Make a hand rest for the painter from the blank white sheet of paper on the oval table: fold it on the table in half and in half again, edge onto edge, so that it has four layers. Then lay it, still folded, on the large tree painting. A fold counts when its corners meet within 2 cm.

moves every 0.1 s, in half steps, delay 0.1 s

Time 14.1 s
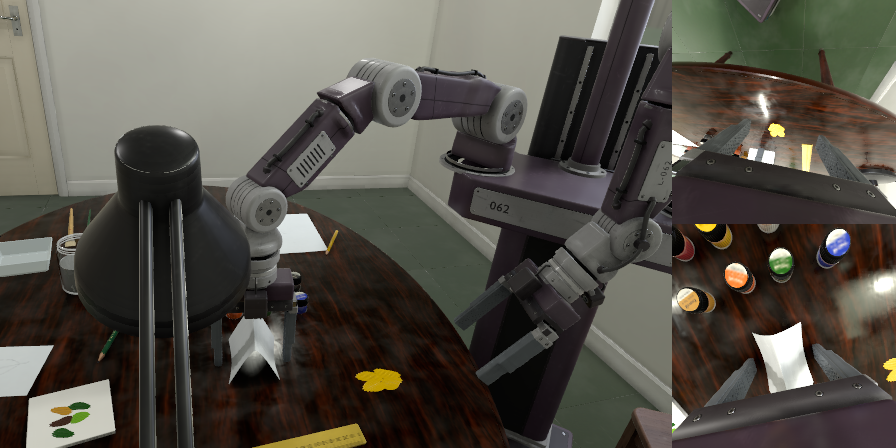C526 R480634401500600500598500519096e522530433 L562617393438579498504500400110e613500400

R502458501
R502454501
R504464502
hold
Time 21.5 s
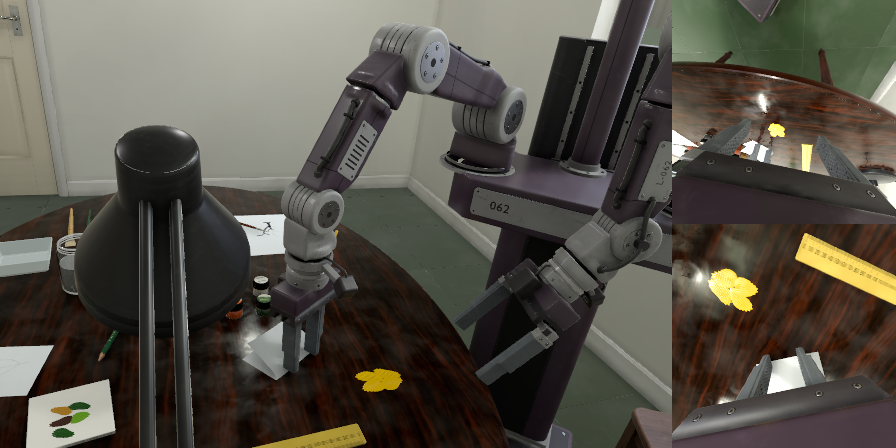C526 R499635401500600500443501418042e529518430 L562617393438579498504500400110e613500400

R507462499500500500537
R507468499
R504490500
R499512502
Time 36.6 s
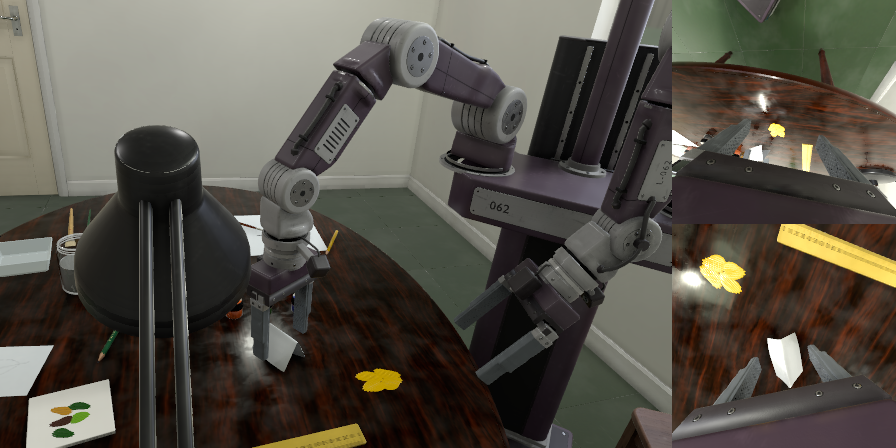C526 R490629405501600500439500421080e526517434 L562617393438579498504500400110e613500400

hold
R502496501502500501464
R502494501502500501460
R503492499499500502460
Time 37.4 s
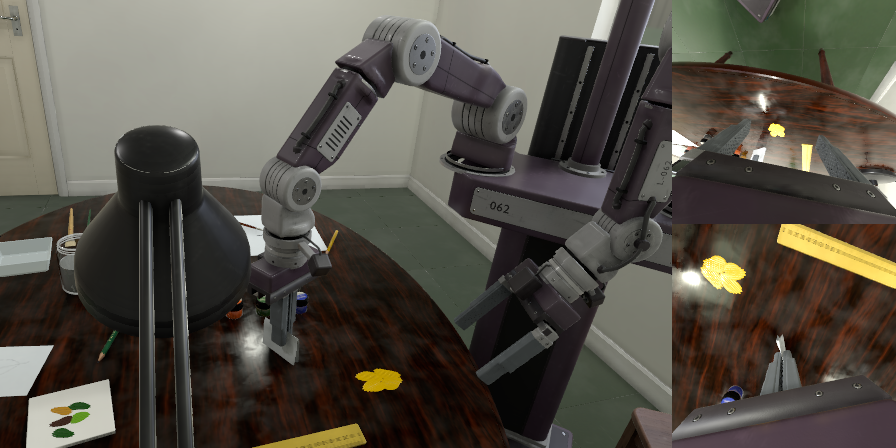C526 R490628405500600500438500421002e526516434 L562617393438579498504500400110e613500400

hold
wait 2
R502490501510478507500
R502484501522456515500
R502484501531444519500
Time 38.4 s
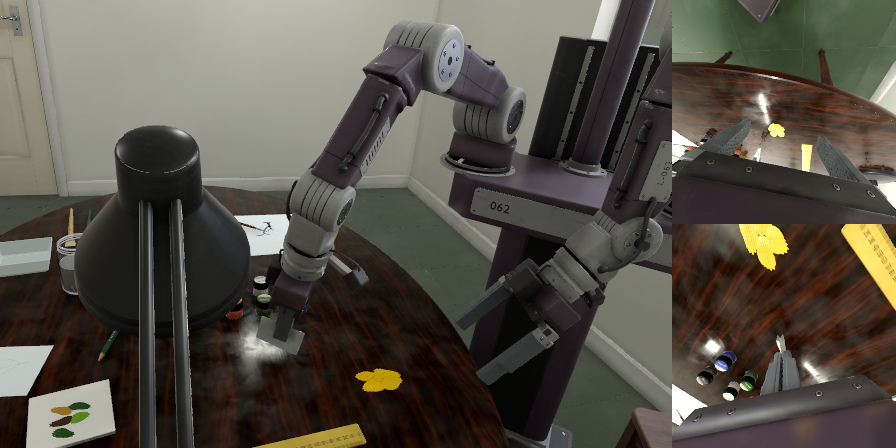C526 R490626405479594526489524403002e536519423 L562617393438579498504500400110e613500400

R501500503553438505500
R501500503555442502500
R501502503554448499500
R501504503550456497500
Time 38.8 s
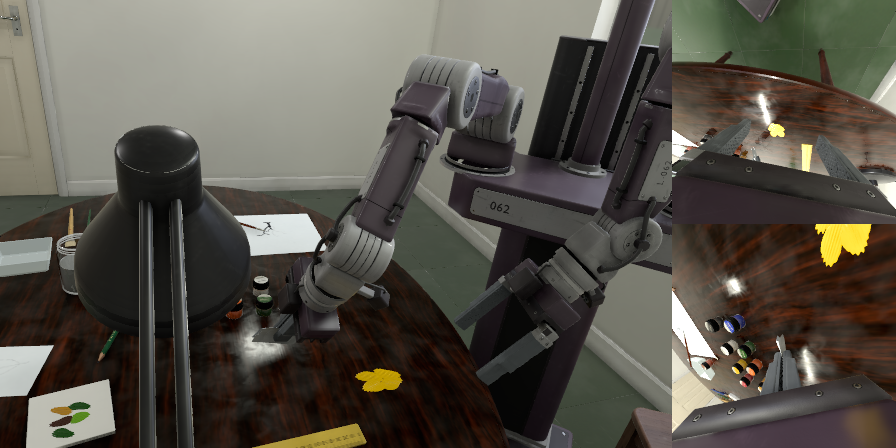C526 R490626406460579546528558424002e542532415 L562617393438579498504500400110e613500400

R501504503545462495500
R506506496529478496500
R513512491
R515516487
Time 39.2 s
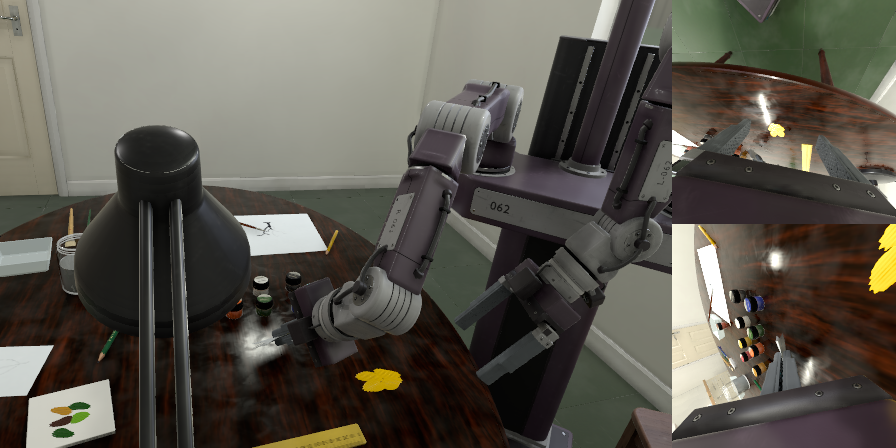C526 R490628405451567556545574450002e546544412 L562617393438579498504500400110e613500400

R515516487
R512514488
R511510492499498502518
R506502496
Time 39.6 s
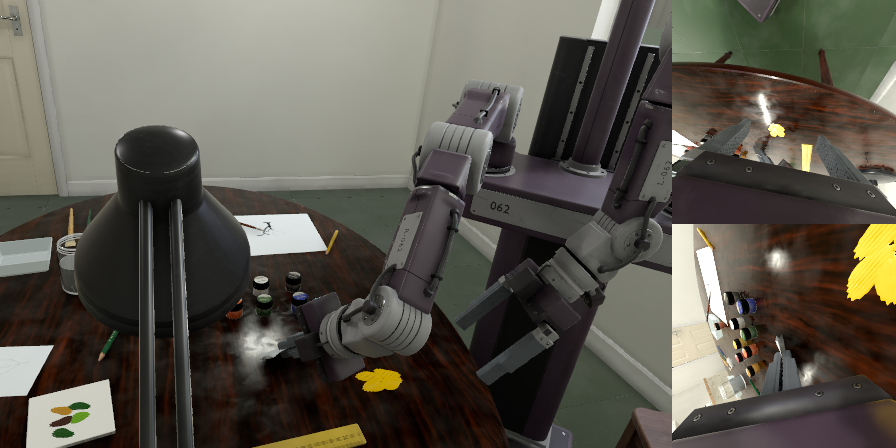C526 R493631402451567556544574450002e548549412 L562617393438579498504500400110e613500400

R504490497500500500532
R506484496
R511488490498500499509
R510482489
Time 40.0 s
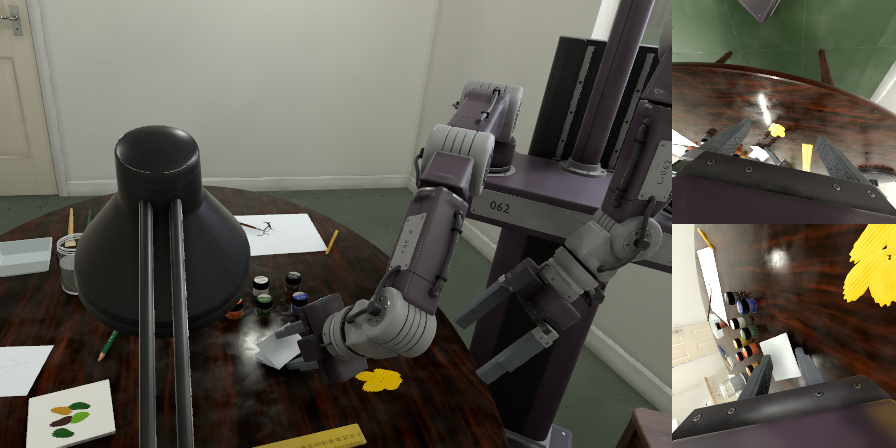C526 R494629402450566556544575451047e549548411 L562617393438579498504500400110e613500400

R512482488498500499512
R510486494
R504492500497502501489
R505492498480516504500
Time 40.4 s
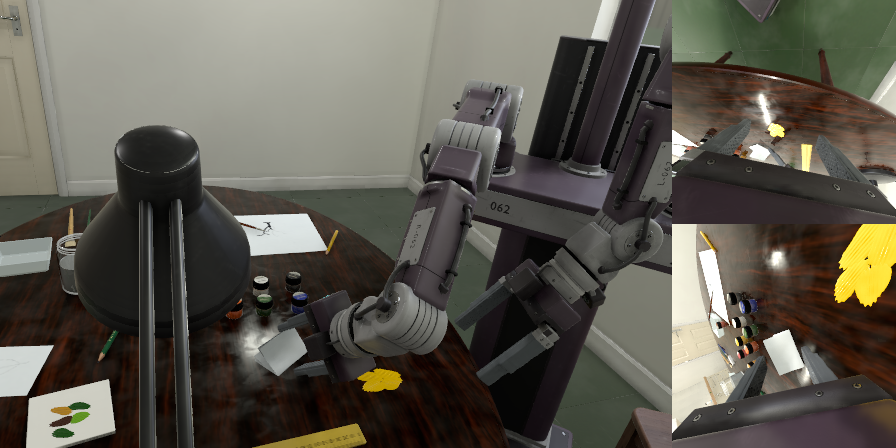C526 R495627399451567555544574450060e550546411 L562617393438579498504500400110e613500400

R507486495462532506477
R510482494449546509500
R509484495445556509488
R506488496443564504500
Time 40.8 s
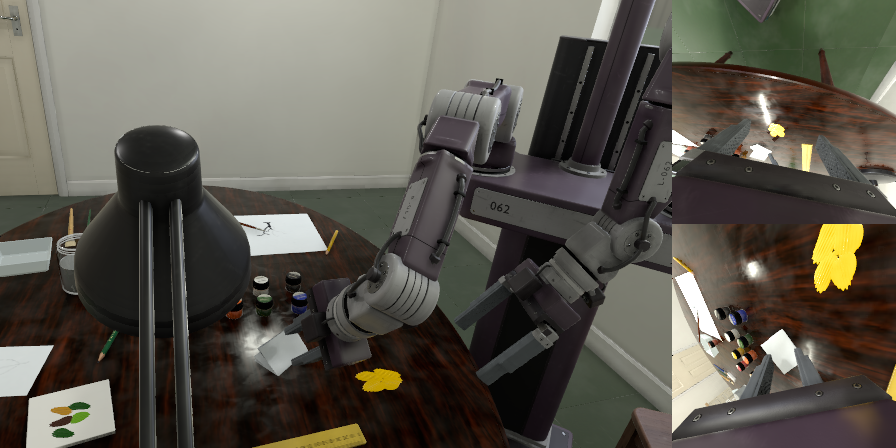C526 R497624398460579546523557421025e546530414 L562617393438579498504500400110e613500400

R504490497442570501488
R503492499444574497500
R502494501448576493495
R501496503455576487500
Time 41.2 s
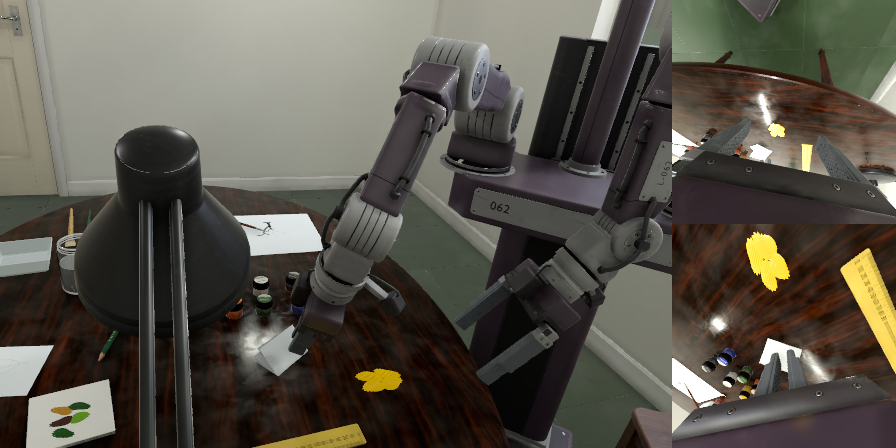C526 R497623397478594525475519405005e539517422 L562617393438579498504501400110e613500400

R500498504461572484500
R497500507466564484500
R496502509475554483500
R497500505486532489500
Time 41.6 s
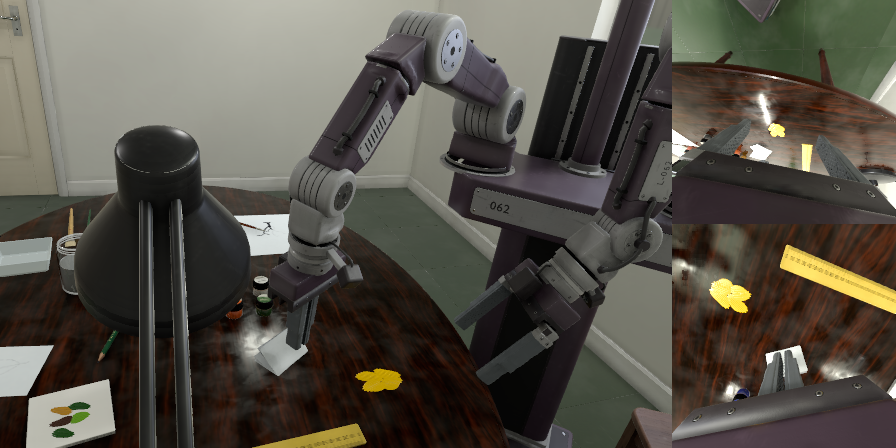C526 R496623398497600504431501427006e531513431 L562617393438579498504500400110e613500400

hold
hold
hold
hold
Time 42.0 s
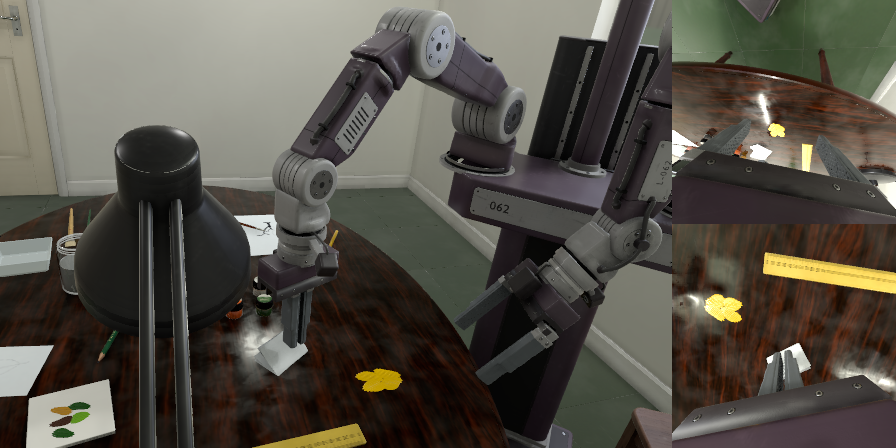C526 R496623399500600500425500434006e530513432 L562617393438579498504500400110e613500400

hold
R506526505500474500503
R511550510500452500500
R505550509499462502500
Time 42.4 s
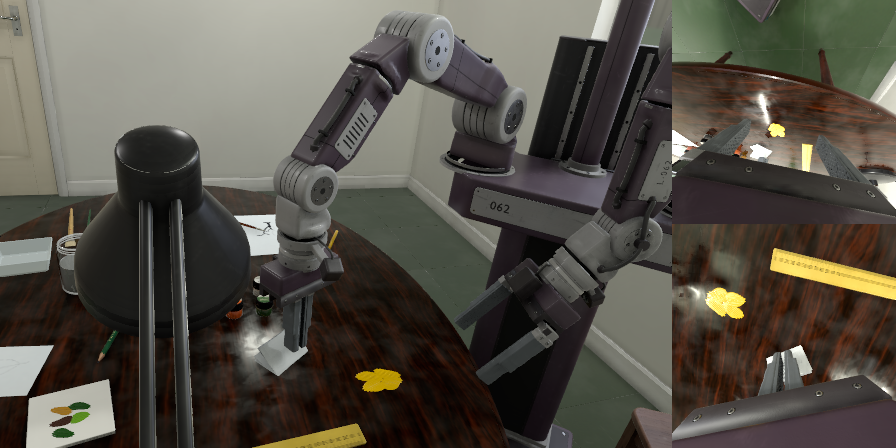C526 R497629400501600500438501422007e529516431 L562617393438579498504500400110e613500400

R497536507
R496526505
R499514502
R504486500
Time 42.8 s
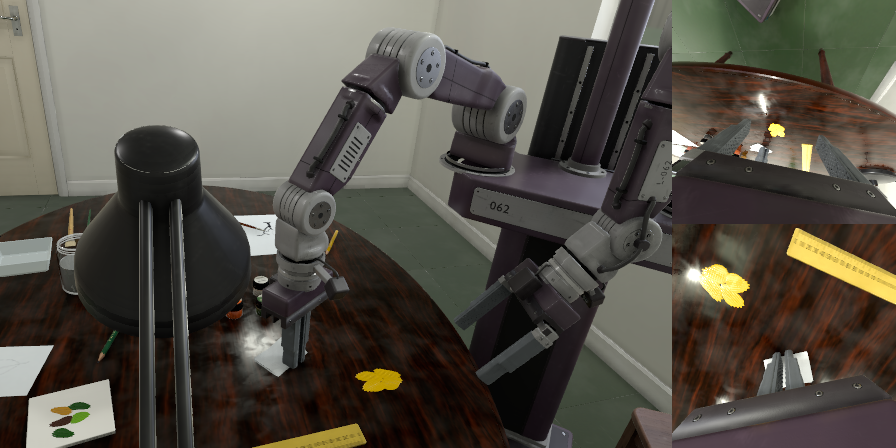C526 R496635400500600500443500418007e528520430 L562617393438579498504500400110e613500400

R507466499500500500540
R505470498
R503490499
R501510503
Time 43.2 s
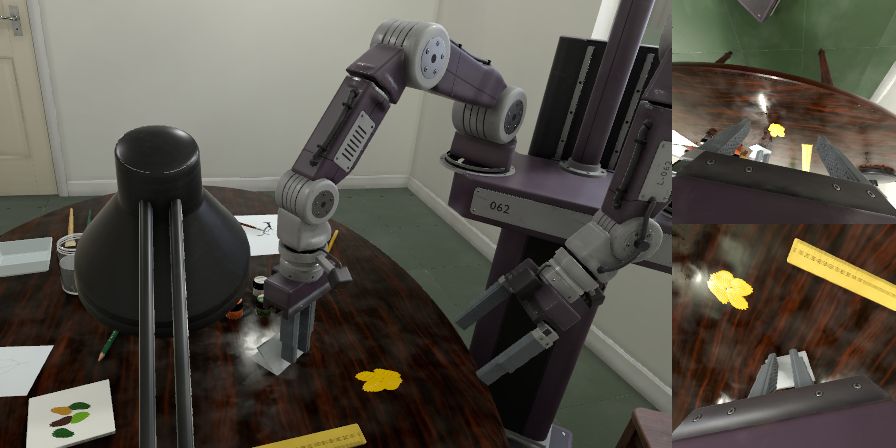C526 R497631400500600500443500418047e529517431 L562617393438579498504500400110e613500400

R498522504
R499524502
R499516502
R502488501
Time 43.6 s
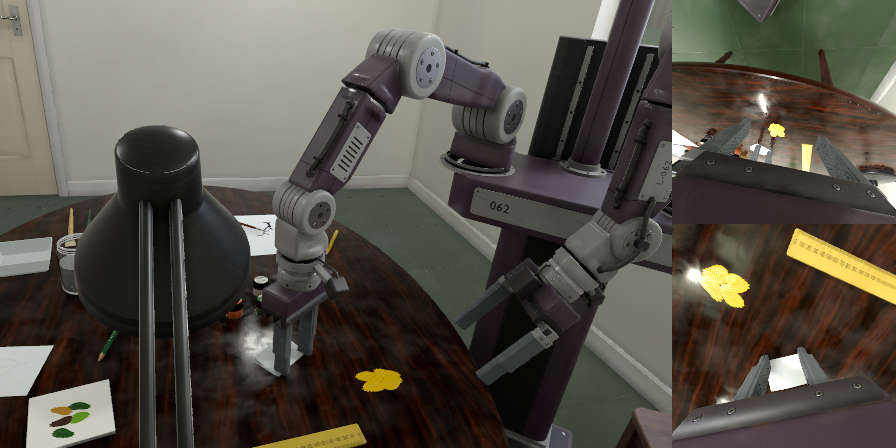C526 R496635400500600500443500418047e528520430 L562617393438579498504500400110e613500400

R504462500
R504460500
R504470500500500500524
R501482503
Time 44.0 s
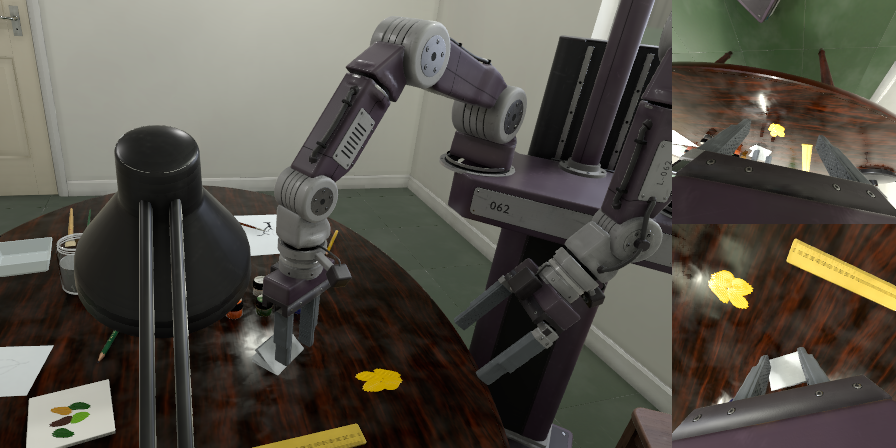C526 R496629400500600500443500418047e529515431 L562617393438579498504500400110e613500400

R498488504500500500540
R496492503500500500534
R498494504
hold
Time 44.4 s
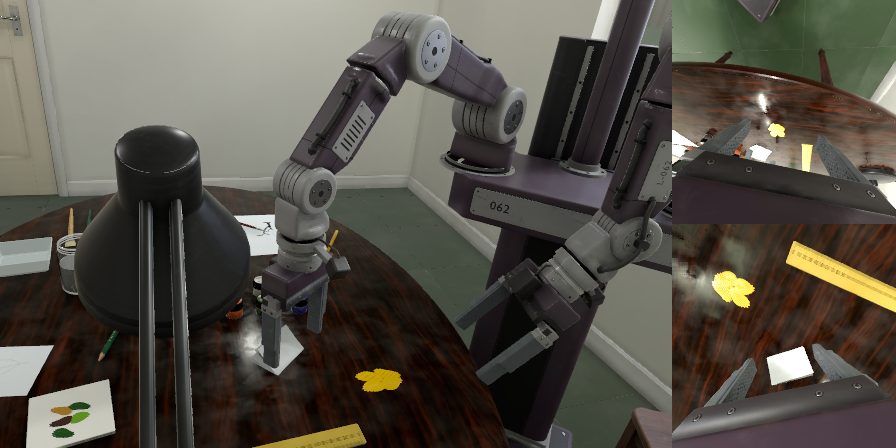C526 R495627401500600500443500418096e529514432 L562617393438579498504500400110e613500400

R501498503
hold
hold
R499500502500490500466
R496504503500482500460
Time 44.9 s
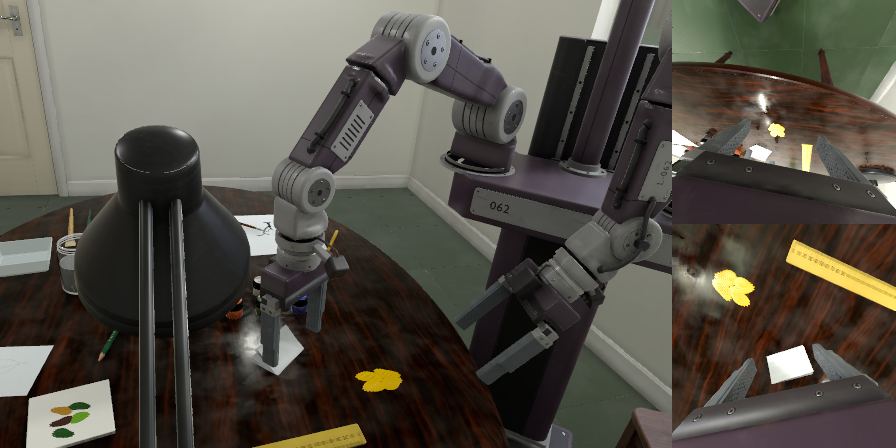C526 R495627401500600500444500417096e529515432 L562617393438579498504500400110e613500400

R496506505500486500460
R496506503500494500460
hold
R502502501
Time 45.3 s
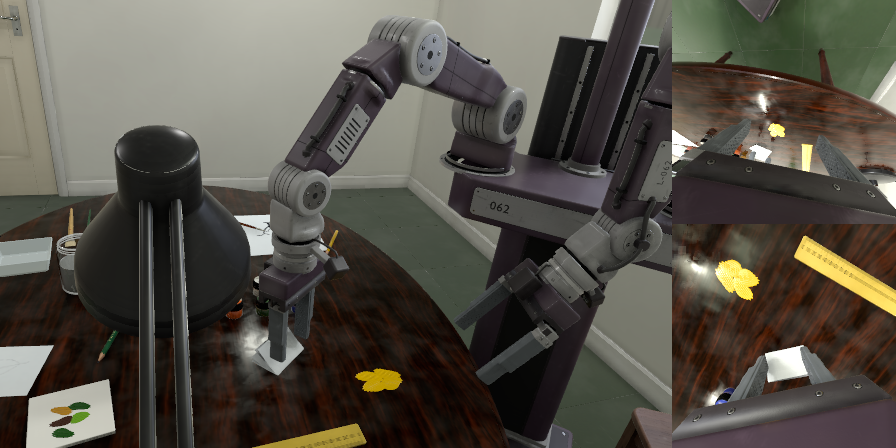C526 R494629402501600500451501413055e528516432 L562617393438579498504500400110e613500400

R501512503
R499522502
R499526502
R499522502
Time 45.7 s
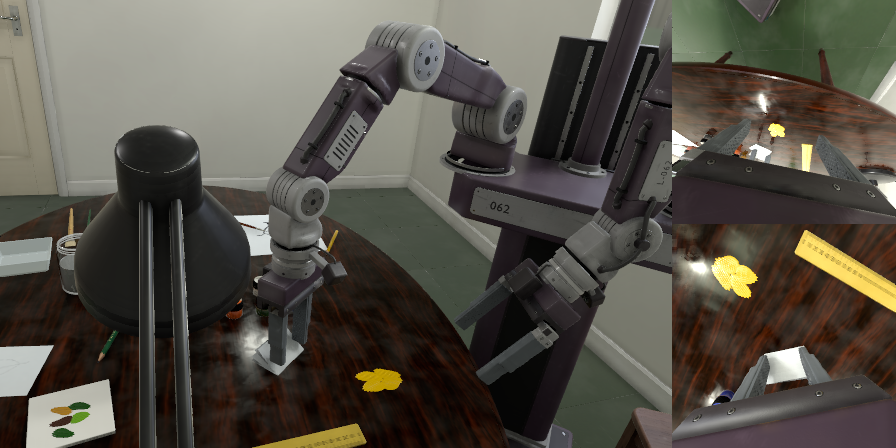C526 R494632402501600500451501413051e527519432 L562617393438579498504500400110e613500400

R501518503499500502497
R502514501499500502509
hold
hold
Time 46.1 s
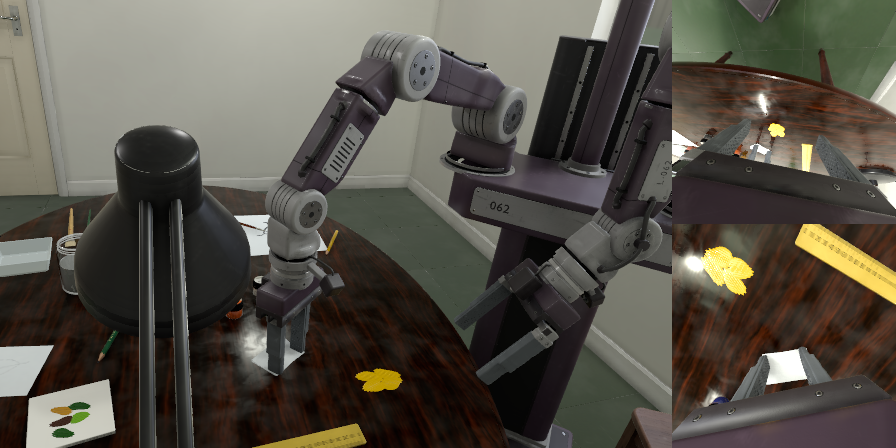C526 R493635402500600500451500413050e526521431 L563617393438579498504500400110e613500400

R504496502
R504486502
R504474500
R507464499
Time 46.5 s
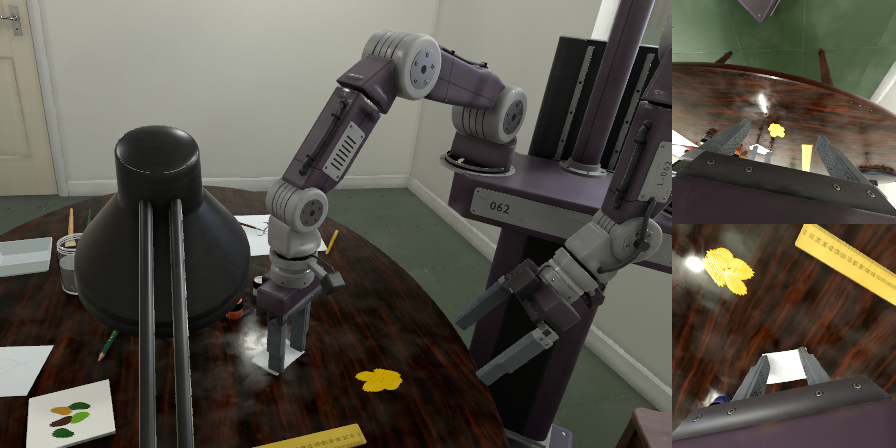C526 R493634402500600500451500413050e527519432 L562617393438579498504500400110e613500400

R513460495
R517464493500500500540
R514472494500500500540
R508478497501500498540
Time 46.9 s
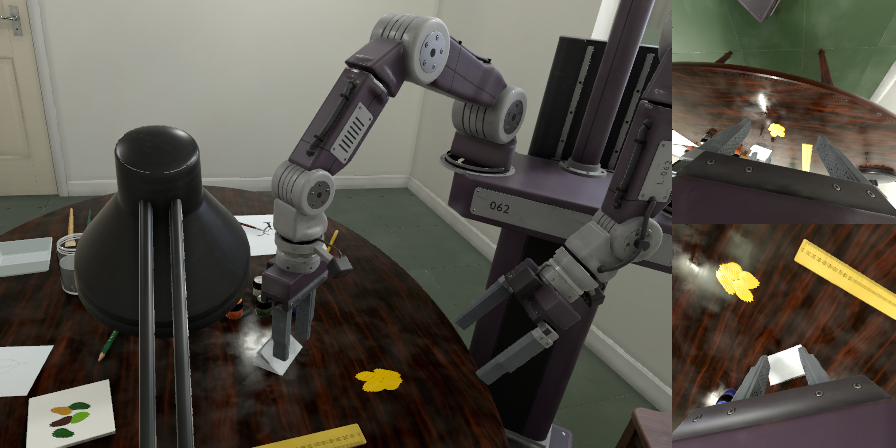C526 R496626401500600500451500413050e530513432 L562617393438579498504500400110e613500400

R503486499501500498538
R502494501500500500500
hold
hold
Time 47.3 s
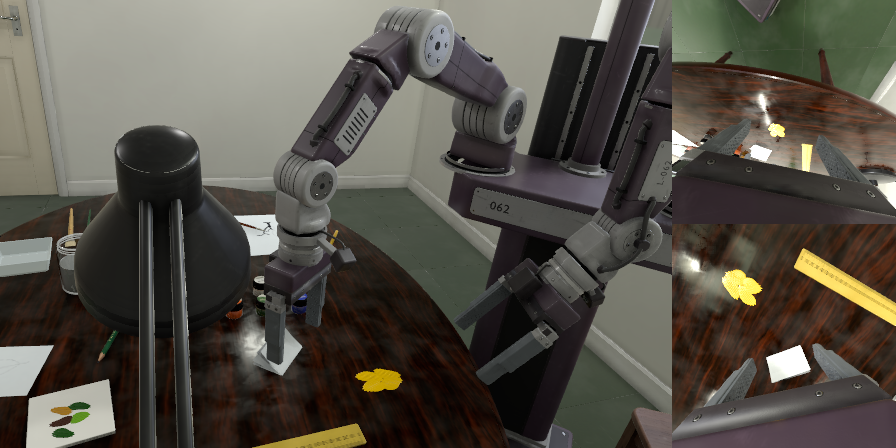C526 R496624400500600500451500413096e530512432 L562617393438579498504500400110e613500400

hold
hold
R496500505500496500480 L467502504500504504477
R487502509500490500460 L431504509503508508460
R483502512500486500500 L410506512504512511460
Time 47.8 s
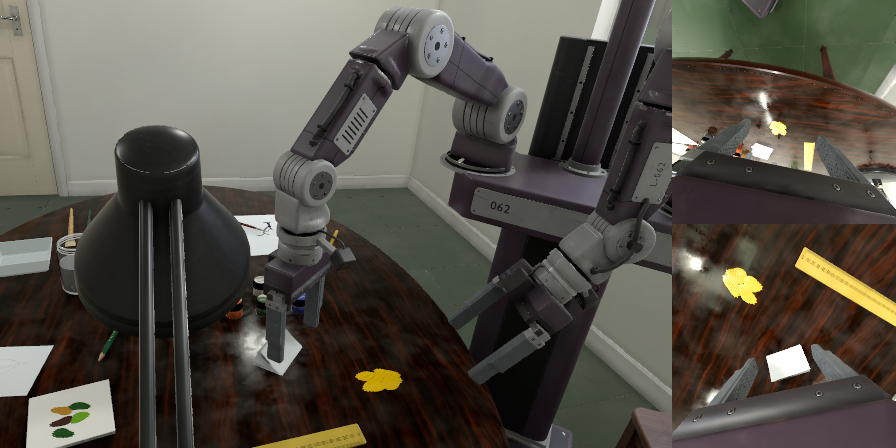C526 R495625401500600500454500411060e529513433 L555617394436577501501501400105e610503401

R484502510500486500476 L401508512505512513460
R485500508500488500500 L396512514505512513460
R487500509499488502500 L392514512504512515460
R494500508 L392518512502512514460
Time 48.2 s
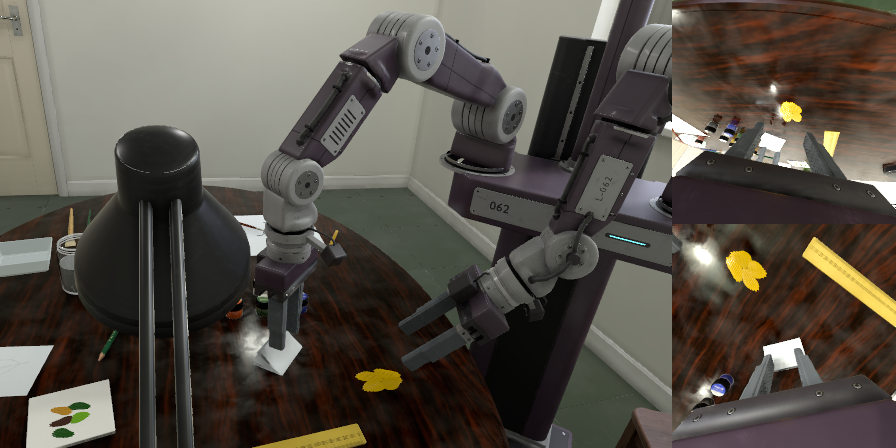C526 R491625403500600500463500407036e527514434 L532620397430571509491504400037e602513402

R498500504 L391520514501510516463
R500508500 L396522512498508517500
R499520502 L401522512498508517500
R496524503 L408522511498508517500
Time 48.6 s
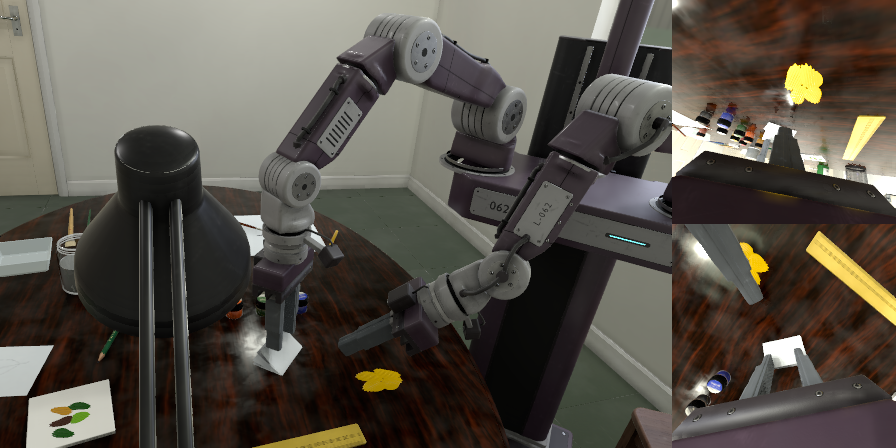C526 R490628404500600500464500407036e526516434 L510626399424563515484503401000e595531404

R494522504 L421522508497506516500
R496520505 L448524506497502512500
R496518505 L472524507
R496516503 L486518502
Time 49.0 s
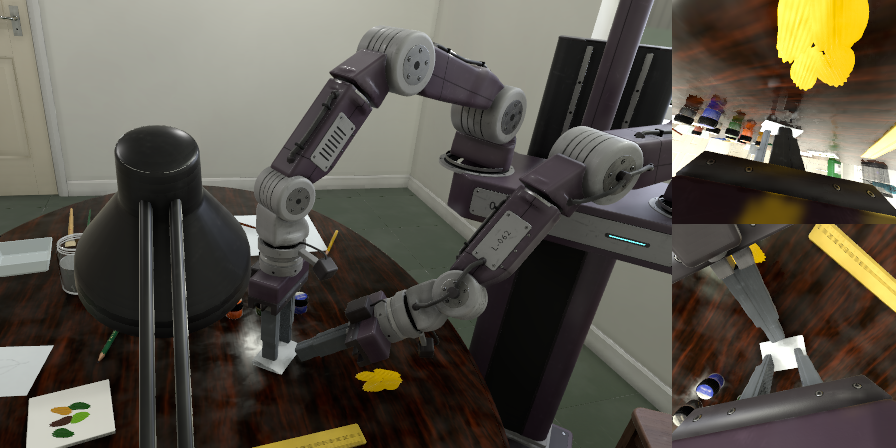C526 R488633404500600500464500407036e525520434 L497631401420558516481501402000e594547406

R498514504 L493514501
R499512502
R500508500
R502506501
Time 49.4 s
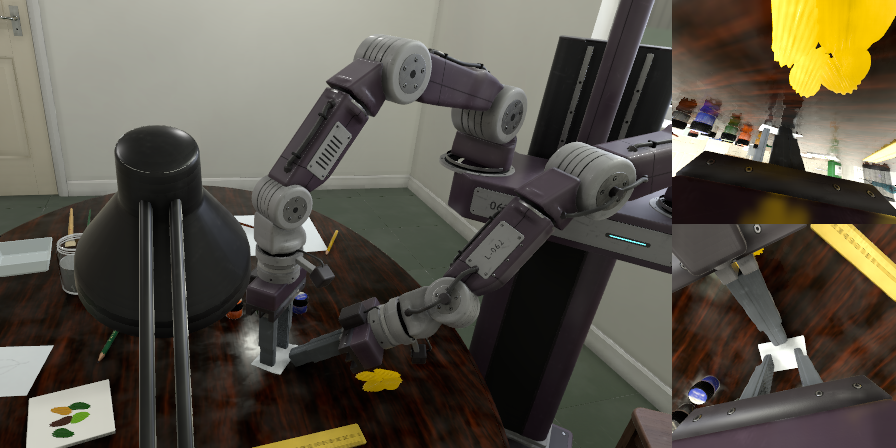C526 R488635404500600500464500407036e524523433 L496633401420557516481500402000e594550407

hold
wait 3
L500502500
hold
hold
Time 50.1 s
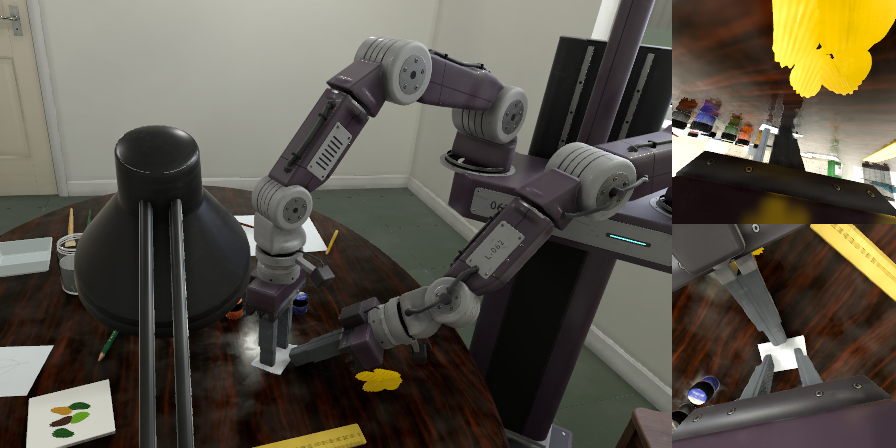C526 R488635404500600500464500407036e524523433 L496633401419557516481500402000e594551407

L496500500
L494498499
L491498500
R500500500 L500500500500500500514
